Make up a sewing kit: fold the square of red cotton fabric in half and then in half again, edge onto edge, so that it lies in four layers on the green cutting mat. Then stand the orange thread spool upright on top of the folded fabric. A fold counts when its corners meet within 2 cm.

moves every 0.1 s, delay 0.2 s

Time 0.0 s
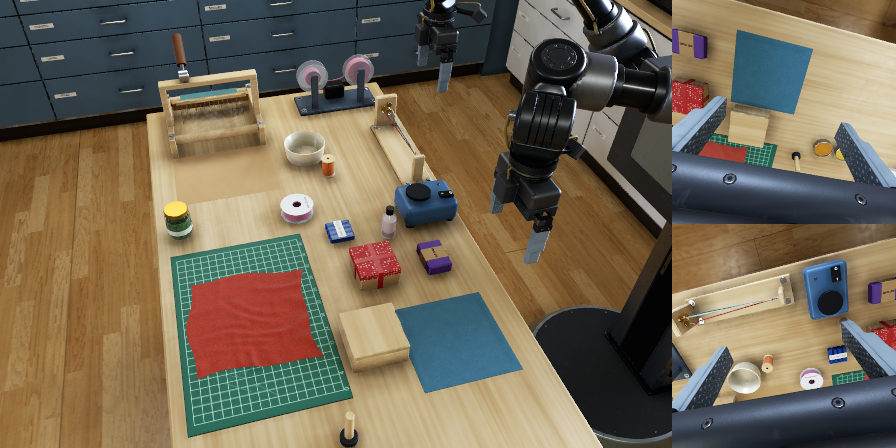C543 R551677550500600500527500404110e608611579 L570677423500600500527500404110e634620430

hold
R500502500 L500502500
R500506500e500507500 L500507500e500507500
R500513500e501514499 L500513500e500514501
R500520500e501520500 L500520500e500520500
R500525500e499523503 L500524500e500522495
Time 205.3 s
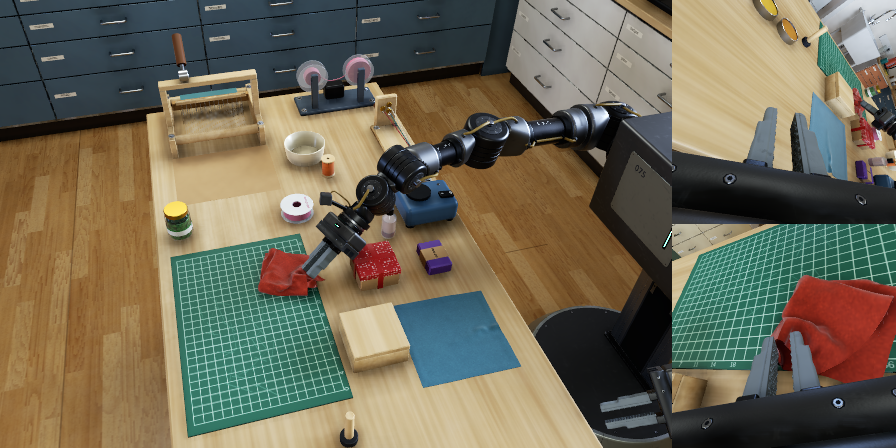C543 R484742465435557449451519585014e581706536 L606728372410543503474441577016e723717348

R518491523509492494500
R516494522509493494500
R510497514506495496500
R505499505
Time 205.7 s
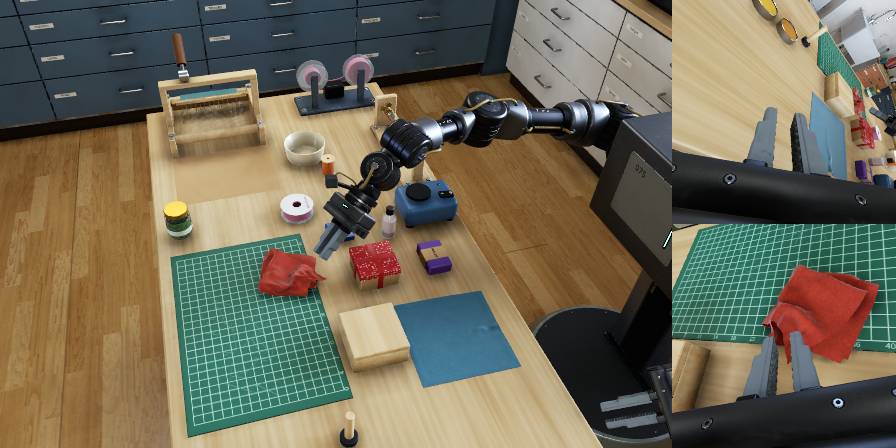C543 R492738474445568451443513581014e580698544 L606728372410543503474441577016e723717348

hold
hold
hold
R496503507503502501540
R491507515507505502540
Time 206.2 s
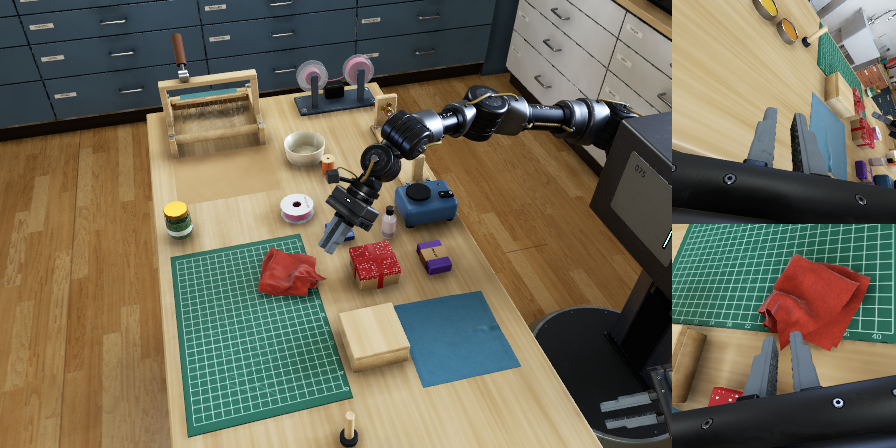C543 R492738475446569451442512581014e580697544 L606728372410543502474441577016e723717348

R486513523510508503540
R484516527511509503540
R485518523509507502540
R488518516506505502528
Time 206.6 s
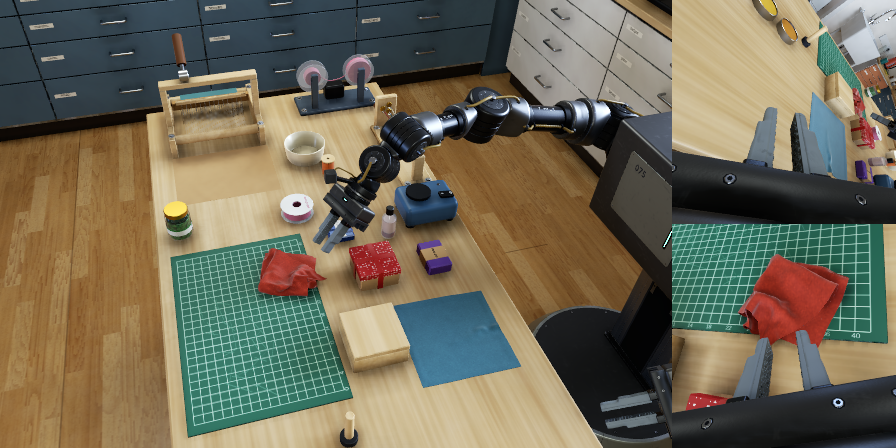C543 R488742481441571463448502586040e581698541 L606728372410543502474441577016e723717348

R492519508
R494518504500501501500
R494512502499500502500
R492504501499500503500
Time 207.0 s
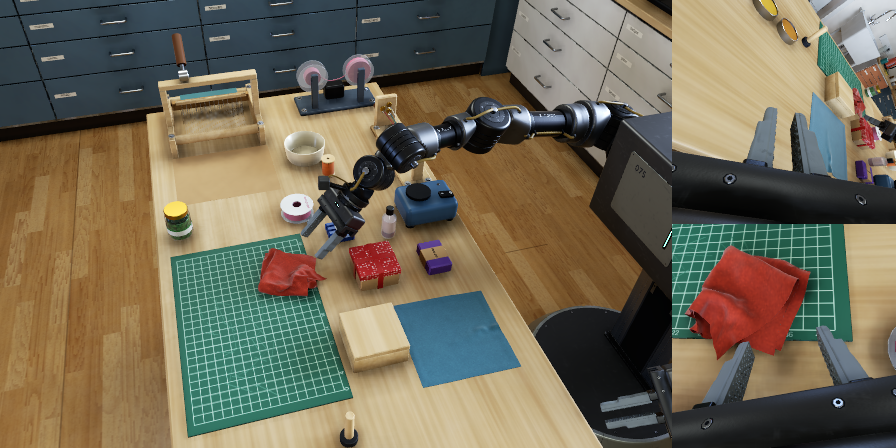C543 R483750487437572471454495588075e580703538 L606728372410543502474441577016e723717348

R491500501498500503500
R491499500498500504500
R491499501498500504500
R492498502498500504500
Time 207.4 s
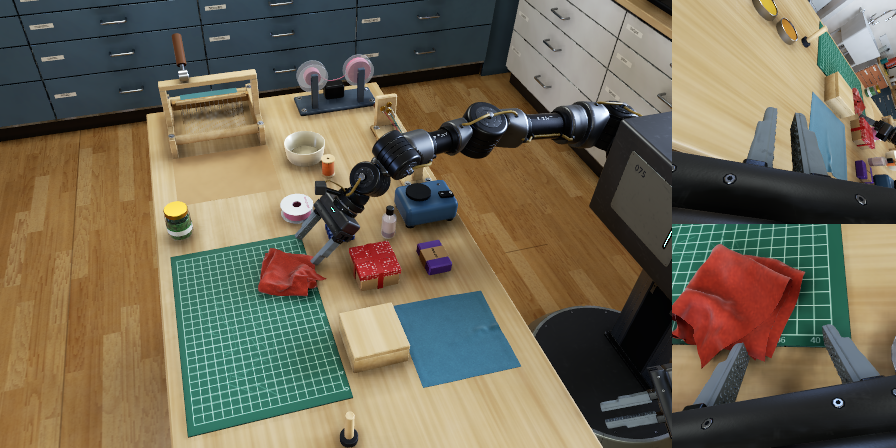C543 R480751488435569470454495589075e580705539 L606728372410543502474441577016e723717348

R492498502498499504500
R492500502498499504500
R494501501498500503500
hold
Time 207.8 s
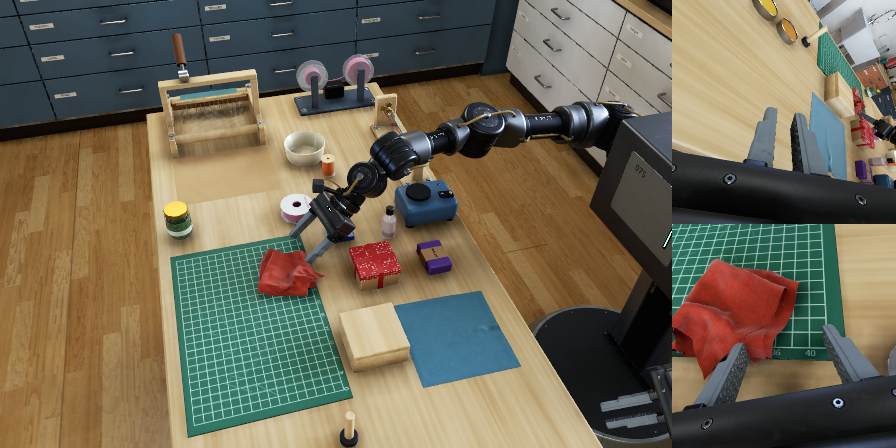C543 R477751488431565468453495588075e579706541 L607728372410543502474441577016e723717348

hold
hold
R498501500500500501500
R495500500499500502500
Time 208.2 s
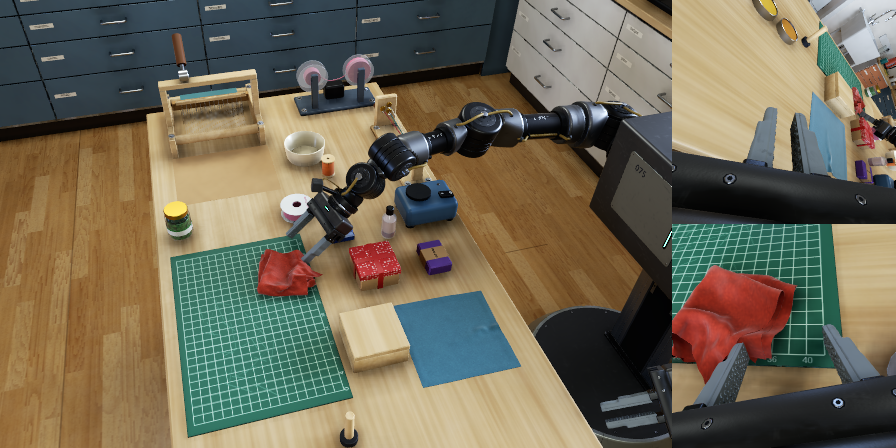C543 R476751488430563467454495589075e578707543 L606728372410543502474441577016e723717348

R494500501499500503500
R495500500499500503500
R497500500
R498501501
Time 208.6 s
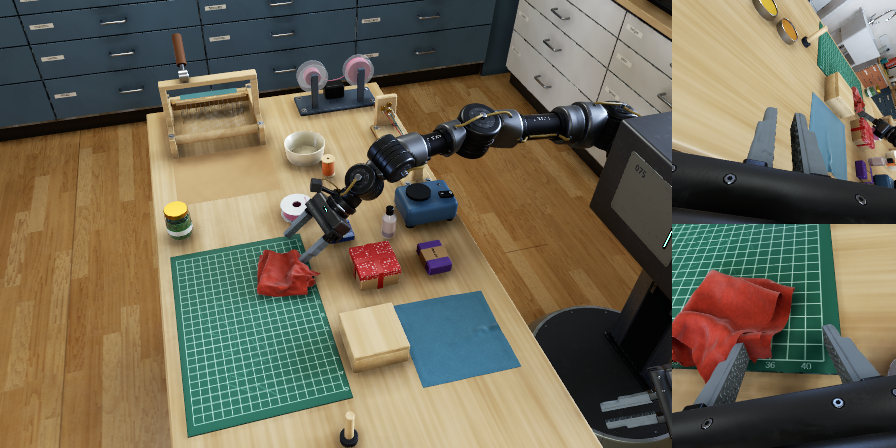C543 R474751488427560466454495589075e578708543 L606728372410543502474441577016e723717348

hold
hold
hold
R498501501
R497501501500500501500
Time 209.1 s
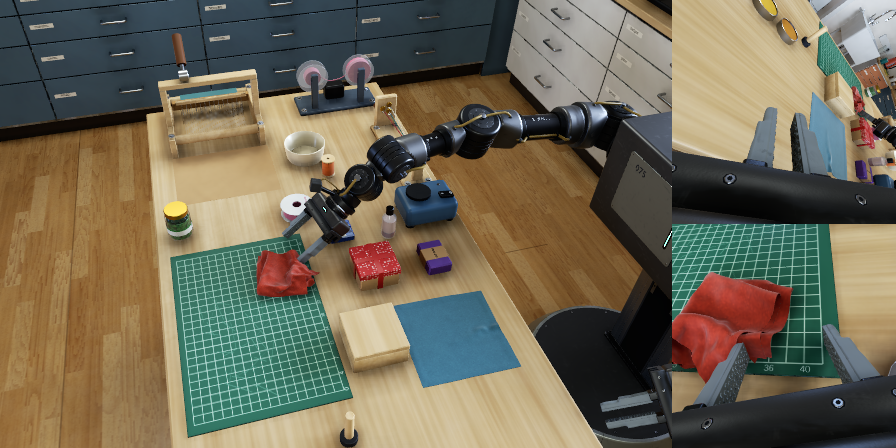C543 R473751488427559466454495589075e578708543 L607728372410543502474441577016e723717348

R495501501499500502500
R494501502498500502500
R495501502499500502500
R496501502499500502500
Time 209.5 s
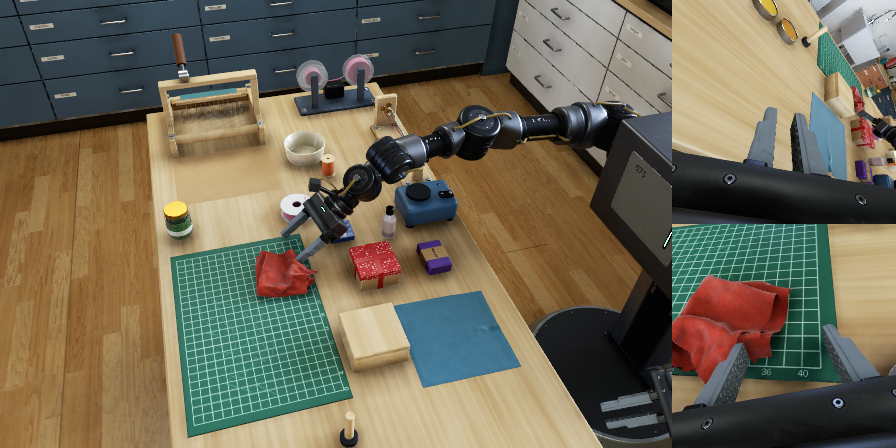C543 R471751489426557464454496589075e578710543 L606728372410543502474441577016e723717348

hold
hold
hold
R503500501501500498500
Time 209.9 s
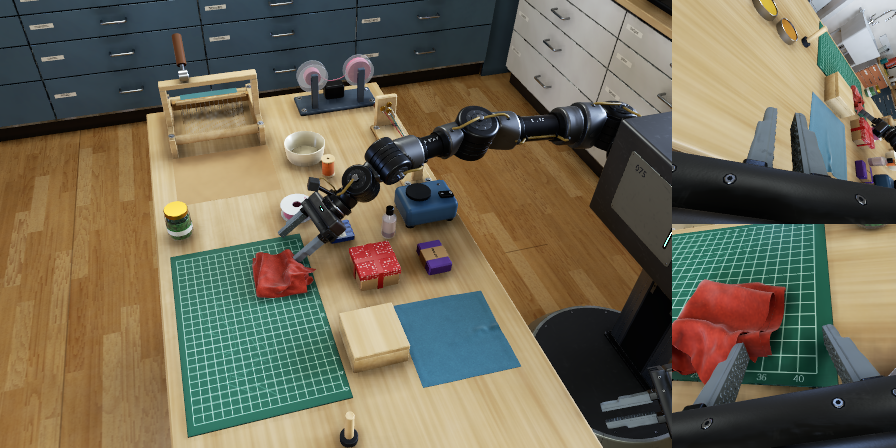C543 R471751489425555464454496589075e578710544 L607728372410543502474441577016e723717348

R507500501502500497500
R512500501503500496500
R515498500503500495500
R518491496501498494500
R519483492498496493500
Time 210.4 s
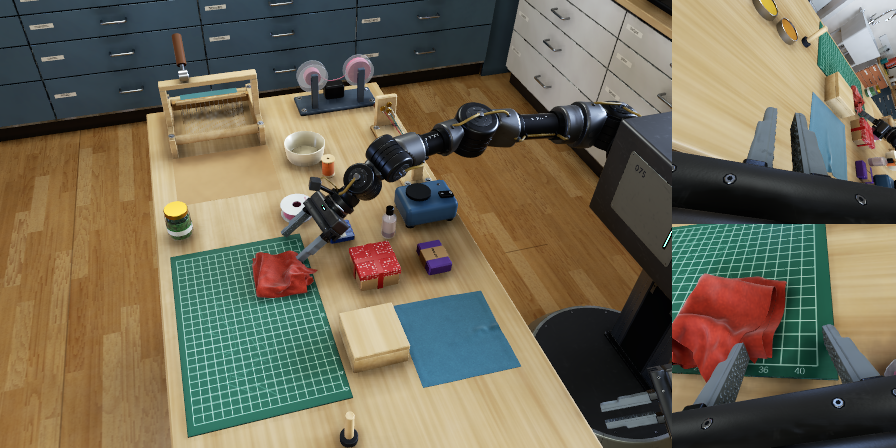C543 R475751489428561466454496589075e577707547 L606728372410543502474441577016e723717348

R522481486496493492500
R524483480495491492500
R524488477494489492500
R522491477494489492500
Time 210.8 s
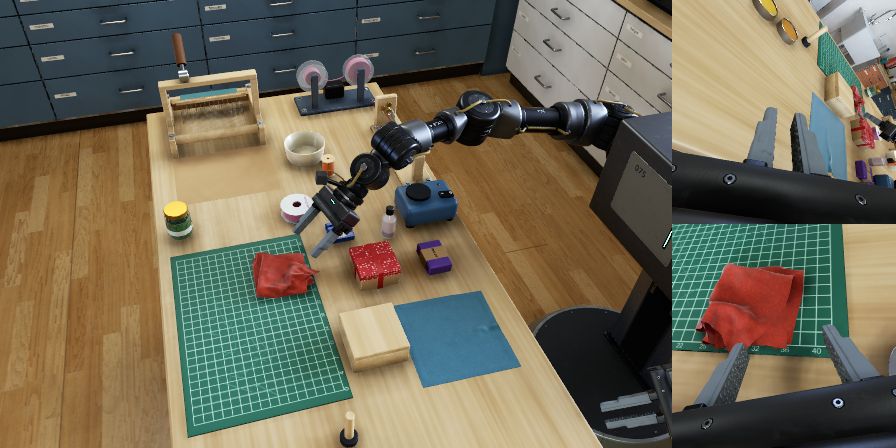C543 R483744485437565458447503585075e578701549 L606728372410543502474441577016e723717348

R514496485496493494500
hold
hold
R500500500
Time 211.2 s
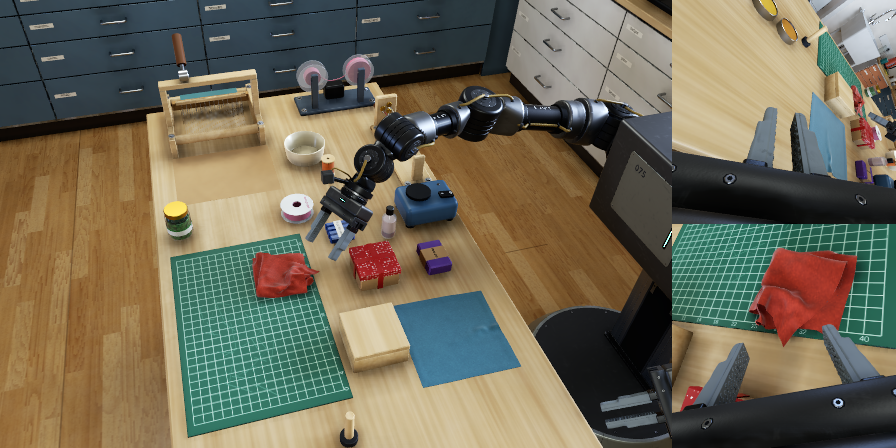C543 R490741478448568447439514578075e579699548 L606728372410543502474441577016e723717348

hold
R500500500500499500460
R500500500500499500460
R500500501500500500460
R500500501500501500460
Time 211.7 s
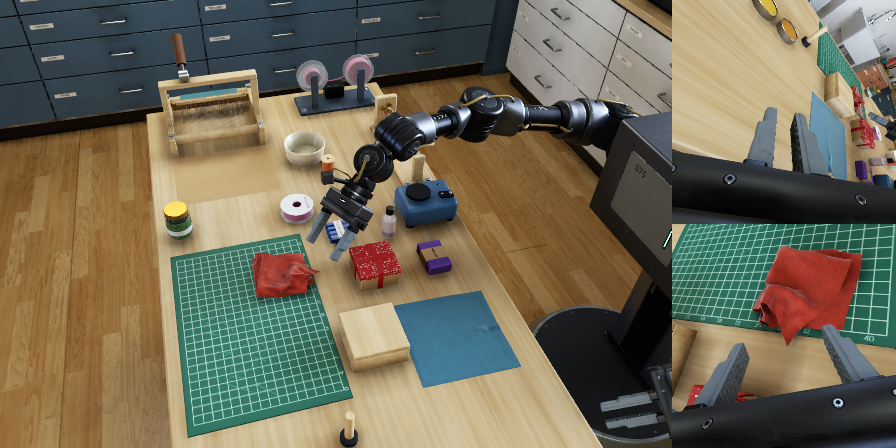C543 R490741477449568447438514577069e579699547 L606728372410543502474441577016e723717348

R500499501500500500460
R500499500500500500460
hold
hold
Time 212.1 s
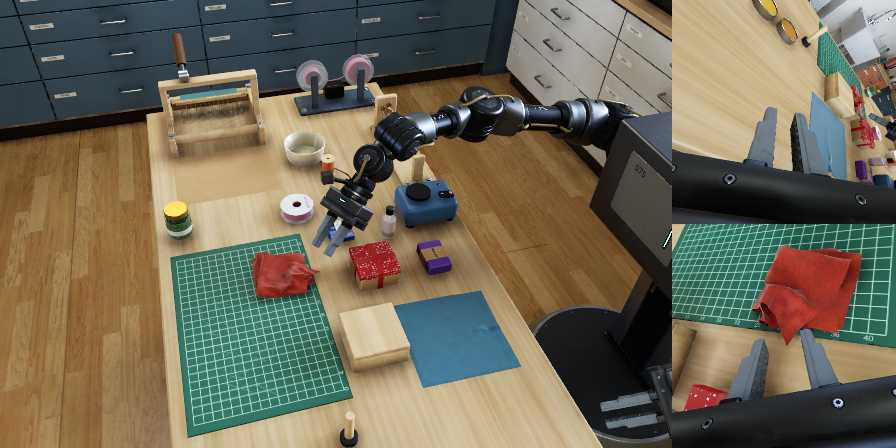C543 R490741478449568447438514577019e579699547 L606728372410543502474441577016e723717348

R500500500
hold
hold
hold
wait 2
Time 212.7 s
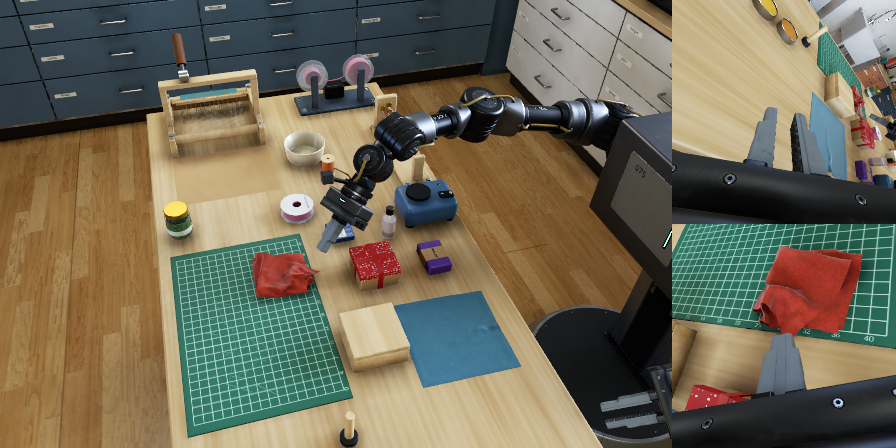C543 R490741478449568447438514578000e579699547 L606728372410543502474441577016e723717348

R497502498498500500500
R493506493495501500500
R490511490494502500500
R489513489494502500500
R491514491496501500500
R493513493497501500500
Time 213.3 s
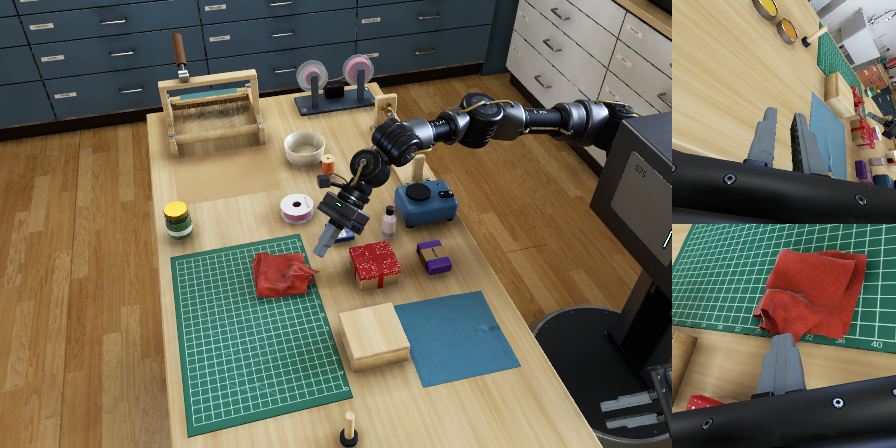C543 R486745474448564443440520577000e579704542 L606728372410543502474441577016e723717348

R495512496
R497510498
R498506499
R499503499
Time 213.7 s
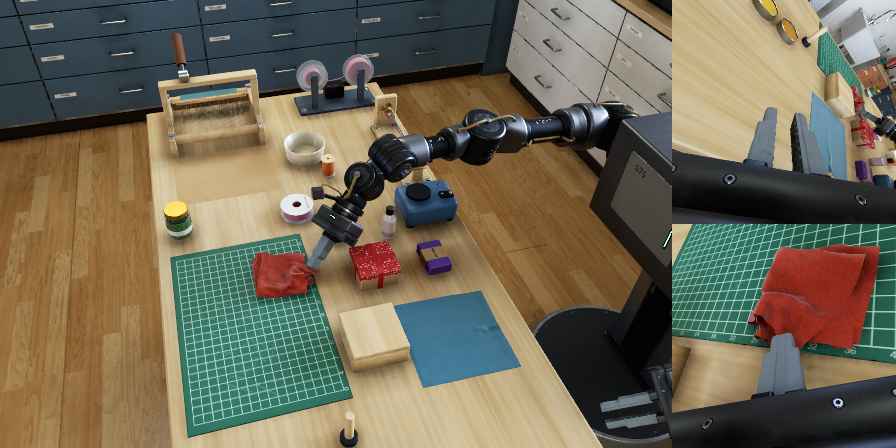C543 R484750472448562442441522577000e580709536 L606728372410543502474441577016e723717348

hold
hold
hold
hold
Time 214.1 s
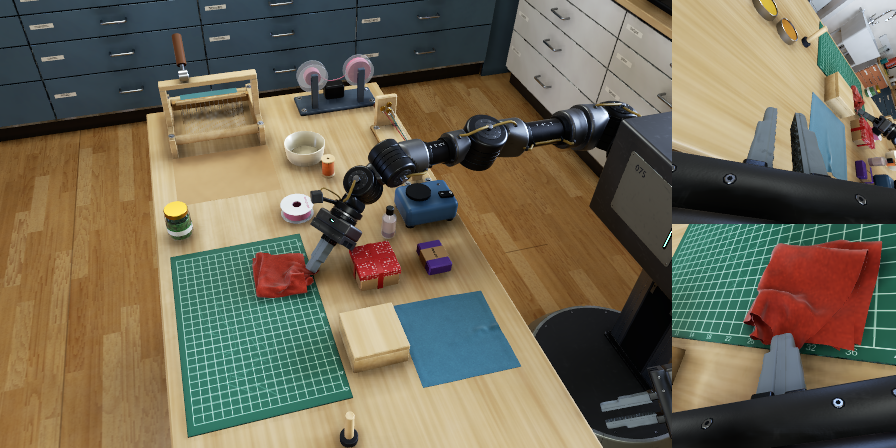C543 R484751472447562442441522577000e581710534 L606728372410543502474441577016e723717348

R499501504500502500500
R498501508501504501500
R497501512503505501500
R497501513504506501500
R497501513504507501500
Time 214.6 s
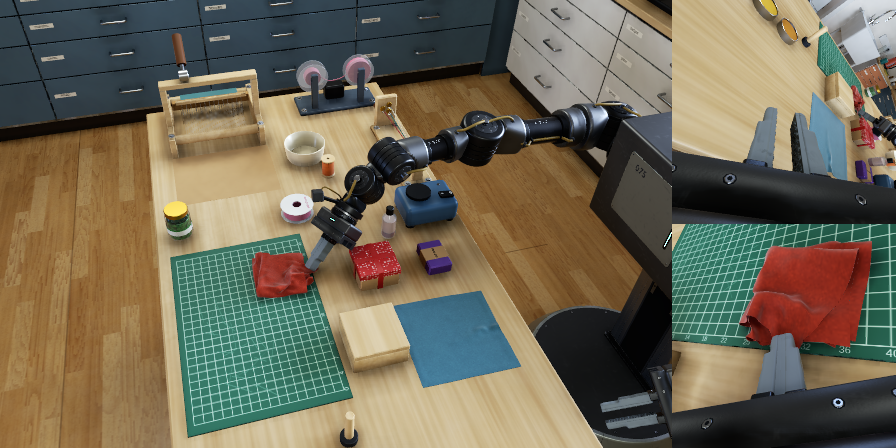C543 R483751474444563446444520580000e579709539 L607728372410543502474441577016e723717348

R497501514504508502500
R496501512504507502500
R497501509503505501500
R499501504502502500500
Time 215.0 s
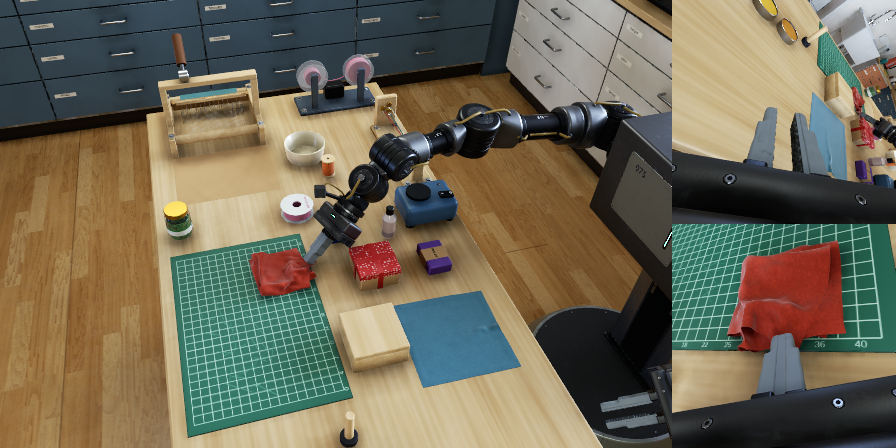C543 R482751480437564455452514587000e578708544 L606728372410543502474441577016e723717348

hold
R500501501
hold
hold
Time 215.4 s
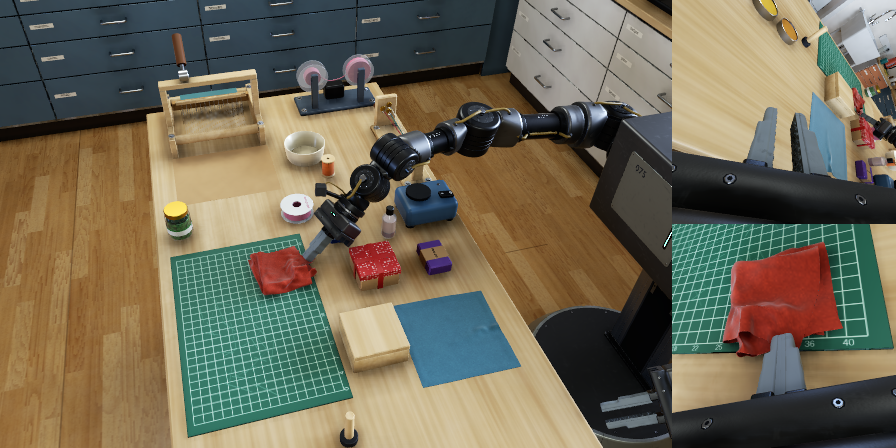C543 R482751481436564457454512588000e578707544 L607728372410543502474441577016e723717348

hold
R503494501504502501500
R508487501507505501500
R513481502508505500500
R516483505508504498500
